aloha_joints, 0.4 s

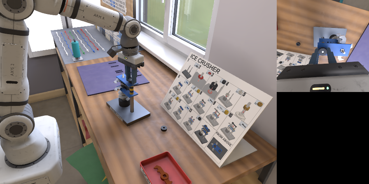R joints -8 10 105 0 64 165, 515 63 195, 1 0 -100, -38 92 0, 25. Torso joints 405. Camera 266 -694 643, 29 79 -54, 94 -35 0
[-0.137, 0.173, 1.839, 0.000, 1.119, 2.884, 0.23, 0.405]

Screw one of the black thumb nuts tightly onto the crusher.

[-0.137, 0.174, 1.839, 0.000, 1.119, 2.884, 0.32, 0.405]
